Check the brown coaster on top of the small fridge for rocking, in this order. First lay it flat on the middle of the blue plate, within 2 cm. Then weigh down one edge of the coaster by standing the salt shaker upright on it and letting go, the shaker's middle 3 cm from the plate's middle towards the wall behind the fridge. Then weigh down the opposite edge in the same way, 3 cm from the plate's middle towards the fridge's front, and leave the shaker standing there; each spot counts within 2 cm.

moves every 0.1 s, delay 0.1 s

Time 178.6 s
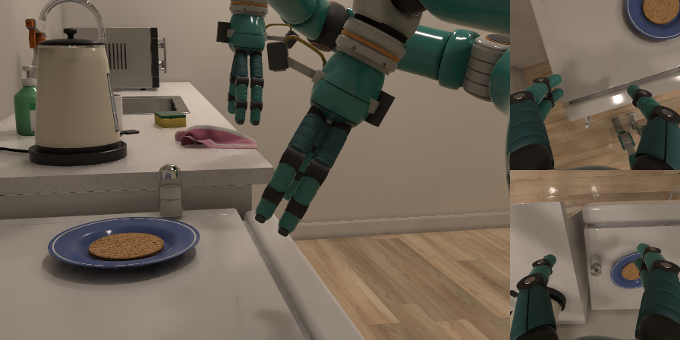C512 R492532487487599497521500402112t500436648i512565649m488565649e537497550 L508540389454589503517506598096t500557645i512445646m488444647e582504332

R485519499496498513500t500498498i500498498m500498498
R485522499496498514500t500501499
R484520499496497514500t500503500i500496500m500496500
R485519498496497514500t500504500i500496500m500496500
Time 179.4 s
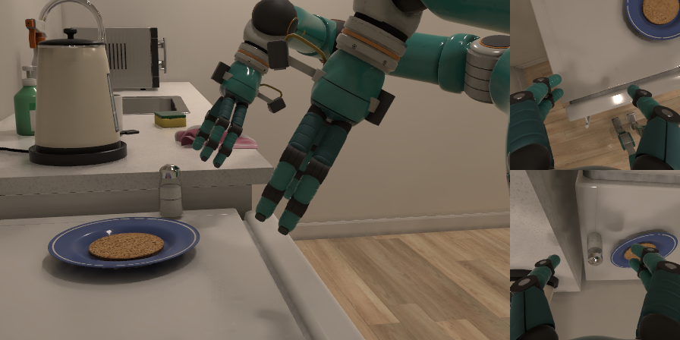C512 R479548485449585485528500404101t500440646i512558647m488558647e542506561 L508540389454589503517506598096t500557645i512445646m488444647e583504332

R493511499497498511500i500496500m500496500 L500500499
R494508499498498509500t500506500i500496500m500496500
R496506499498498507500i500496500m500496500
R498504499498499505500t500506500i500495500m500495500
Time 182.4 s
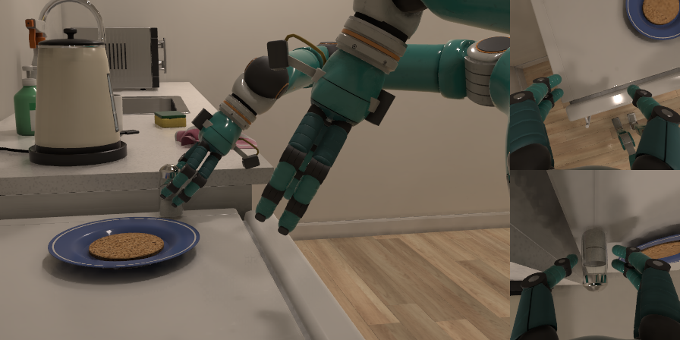C512 R467562481435574485523500403041t500470646i512528646m488528646e538516557 L508540388454589503517506598096t500557645i512445646m488444647e583504332

Rt500503500i500499500m500499500
Rt500504499i500498500m500498500
Rt500507497i500495498m500497498
Rt500510497i500491498m500493498
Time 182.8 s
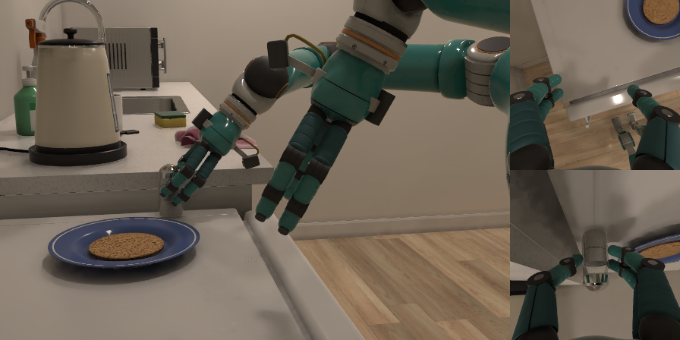C512 R467562482435574485523500403033t500475645i512526647m488524646e538516557 L508540389454589503517506598096t500557645i512445646m488444647e583504332

Rt500509497
Rt500510498i500490498m500493499
hold
Rt500510497
hold
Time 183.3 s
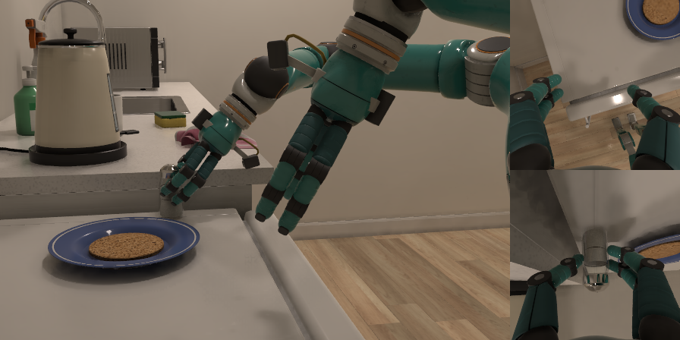C512 R467562481435574485523500403031t500476645i512525647m488523646e538516557 L508540388454589503517506598096t500557645i512445646m488444647e583504332

R500499500
R500497500
R500494499
R500491498
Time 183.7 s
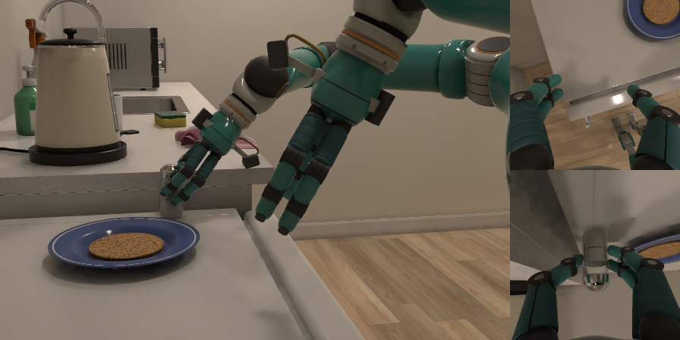C512 R467562481435575485523500403031t500476645i512525647m488523646e538516557 L508540388454589503517506598096t500557645i512445646m488444647e583504332

R499488496500499500500
R498486493
R496484490500499500500
R495484486500498500500
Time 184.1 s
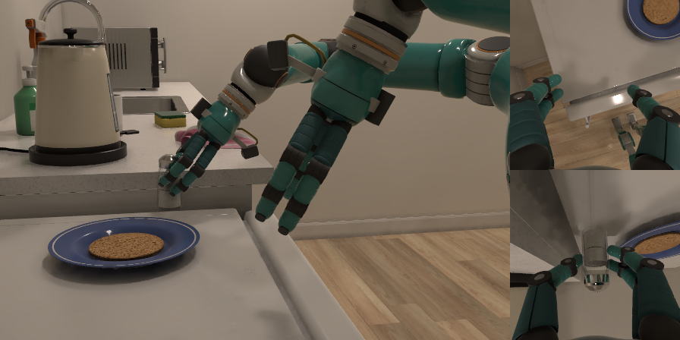C512 R466556479435575485524500403031t500476645i512525647m488523646e537514555 L508540389454589503517506598096t500557645i512445646m488444647e583504332

R493485481
R491486477500499501500e490494480
R489488473500498501500
R488491469500498500500
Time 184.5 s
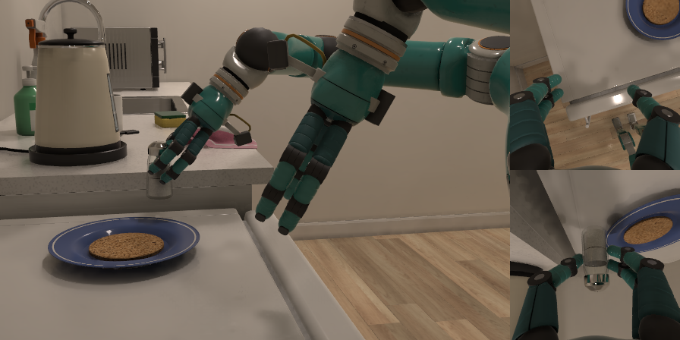C512 R463550470435574483526501403031t500476645i512525647m488523646e533512546 L508540389454589502517506598096t500557645i512445646m488444647e583504332

R487494467500498500500
R487497465
R487500466500498500500
R488504468
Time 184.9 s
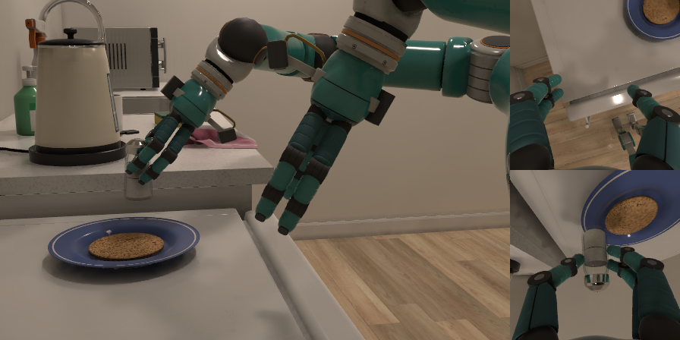C512 R457548456436574481529501404031t500476645i512525647m488523646e528513531 L508540389454589502517506598096t500557645i512445646m488444647e583504332

R489506472500499501500
R491508476500498501500
R492509480
R493510484499499500500
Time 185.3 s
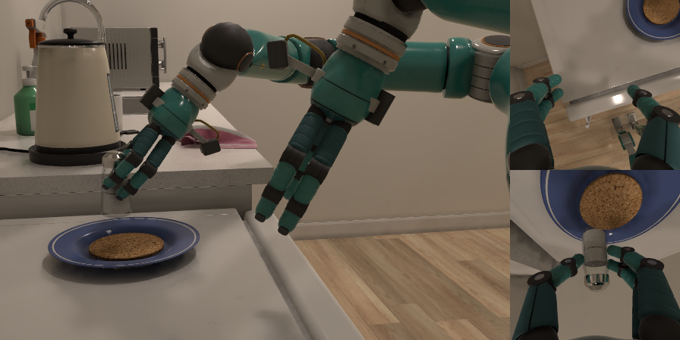C512 R452551444436574480531501405031t500476645i512525647m488523646e526515520 L508540388454589502517506598096t500557645i512445646m488444647e583504332

R495510489e499502488
R497509493500499501500
R499506495500499501500
R499505496
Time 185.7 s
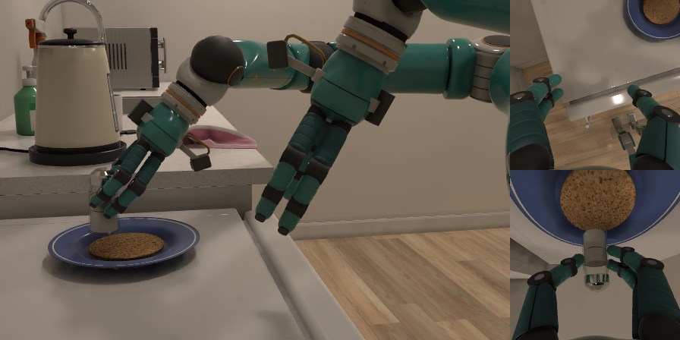C512 R450555439436574479532501405031t500476645i512525647m488523646e526516516 L508540388454589503517506598096t500557645i512445646m488444647e583504332

hold
hold
hold
R501501500
R501502500
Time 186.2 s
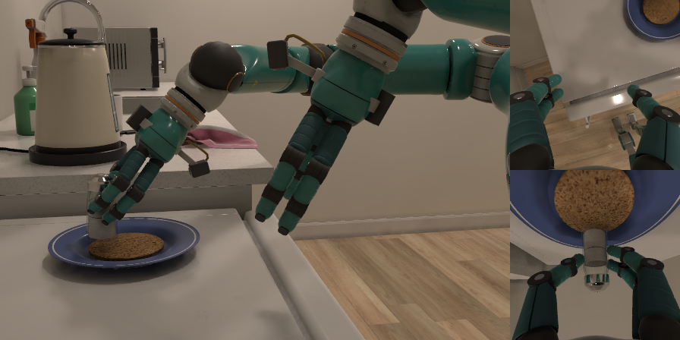C512 R450556439436574479532500405031t500476645i512525647m488523646e526517515 L508540389454589503517506598096t500557645i512445646m488444647e583504332

R501503501i500489497
R501503501
R501503501
R501502500
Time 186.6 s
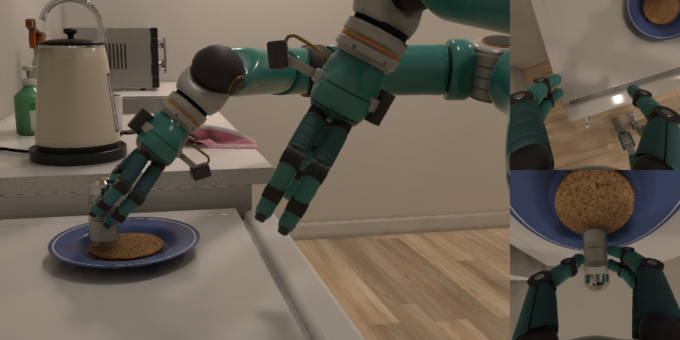C512 R451558439436574479532500405031t500476645i512525647m488523646e526517516 L508540388454589503517506598096t500557645i512445646m488444647e583504332

R500502500
hold
R500501500
R500501500
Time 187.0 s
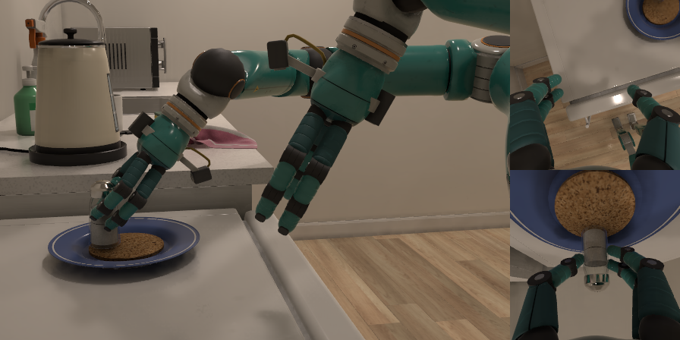C512 R451559439436574479532500405031t500476645i512525647m488523646e526518516 L508540388454589503517506598096t500557645i512445646m488444647e583504332

R500501500
R500501500
hold
R500501500
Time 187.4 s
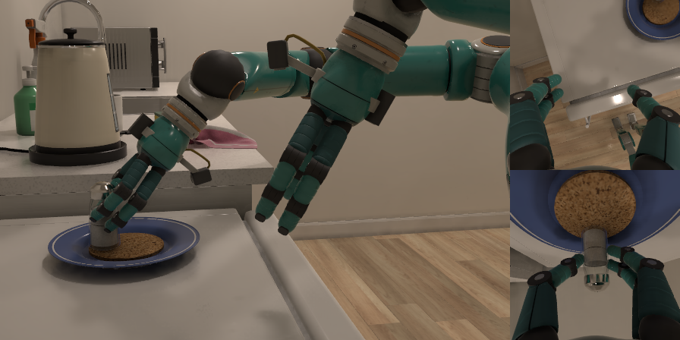C512 R451559439436574479532500405031t500476645i512525647m488523646e526518516 L508540388454589503517506598096t500557645i512445646m488444647e583504332

R500501500
R500502500
hold
R500500500
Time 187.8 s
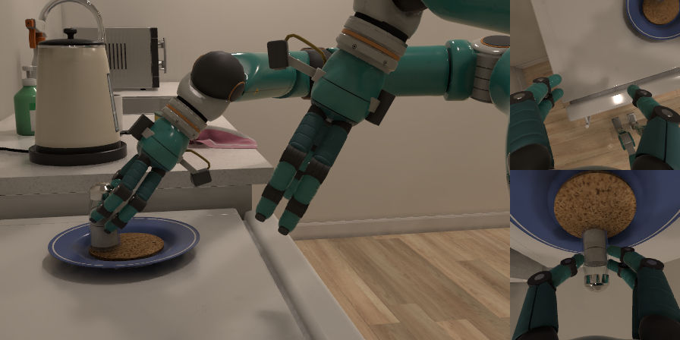C512 R450559439436574478532500405031t500476645i512525646m488523646e526518516 L508540388454589503517506598096t500557645i512445646m488444647e583504332

hold
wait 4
Rt500506499i500493498m500496499
Rt500501500i500498500m500499500
Rt500499500i500501500m500501500
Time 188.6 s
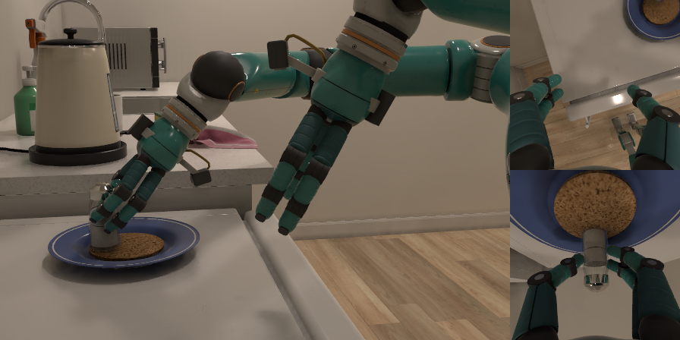C512 R451559439436574478532500405032t500475646i512525647m488523646e526518516 L508540388454589503517506598096t500557645i512445646m488444647e583504332

Rt500498500i500503500m500503500
Rt500497500i500504500m500504500
Rt500495500i500506500m500506500
Rt500487500i500513500m500514500
Rt500485500i500513500m500515500
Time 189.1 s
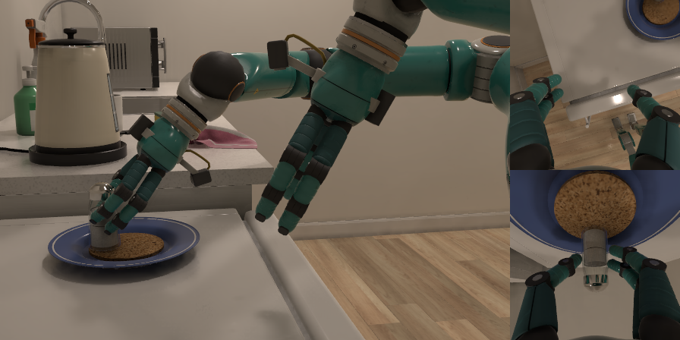C512 R451559439436574479532500405042t500470646i512530647m488528647e526518516 L508540388454589503517506598096t500557645i512445646m488444647e583504332

Rm500512500
hold
hold
hold
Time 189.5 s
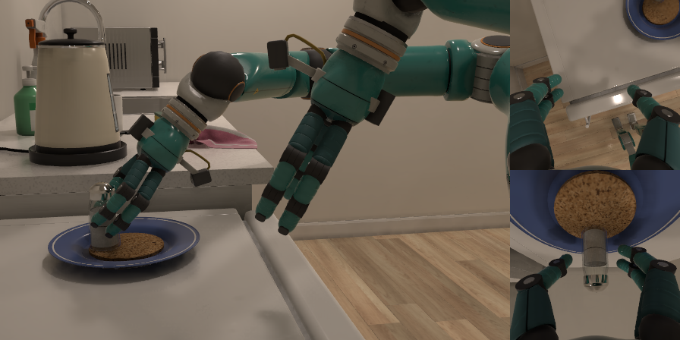C512 R450559439436574479532500405068t500457646i512542647m488542647e526518516 L508540388454589503517506598096t500557645i512445646m488444647e583504332

Ri500501500
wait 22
Rt500506500i500494500m500494500
Rt500512500i500488500m500488500
Rt500512500i500488500m500488500
Rt500512500i500488500m500488500
Rt500512500i500488500m500488500
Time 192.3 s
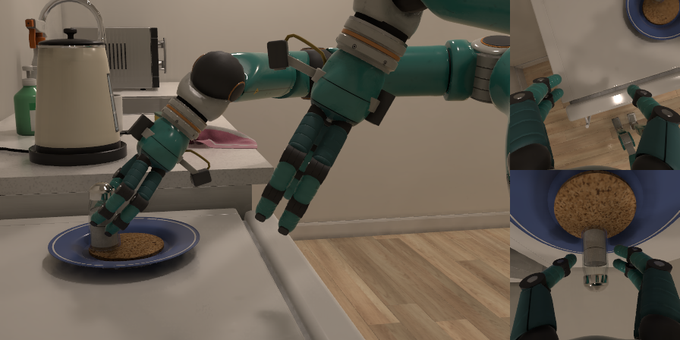C512 R450559439436574479532500405047t500467646i512532647m488531647e526518516 L508540388454589503517506598096t500557645i512445646m488444647e583504332

Rt500512500i500488500m500488500
Rt500504499i500497499m500497499
Rt500506497i500495498m500498498
R500500500t500510496i500492497m500495498
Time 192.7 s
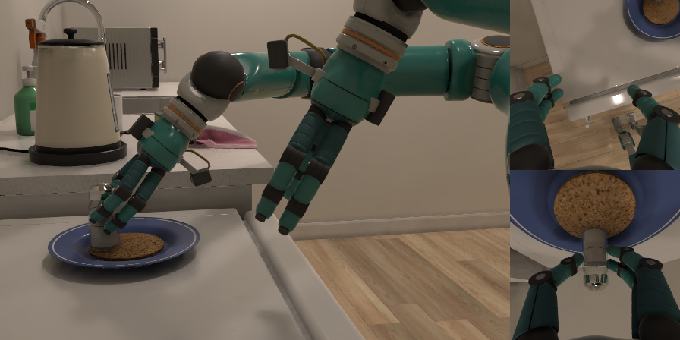C512 R451559439436574478532500405033t500474646i512525647m488523647e526518516 L508540388454589503517506598096t500557645i512445646m488444647e583504332

Rt500511496m500494498
Rt500511497i500490498m500493499
hold
hold
